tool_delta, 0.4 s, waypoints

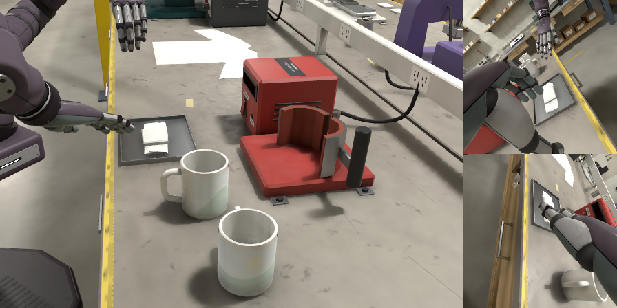R -234 412 629, 19 98 -4, 25 -1 97, 32, tips 61 118 83, 27 159 110, 4 170 116, -18 162 111, -41 136 96. L -252 333 1092, 8 95 -30, -24 31 92, 84, tips 15 8 139, 21 -91 140, 4 -91 140, -12 -92 136, -28 -94 121. Camera 1366, 1 50 87, 100 -3 0

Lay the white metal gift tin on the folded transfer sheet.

done
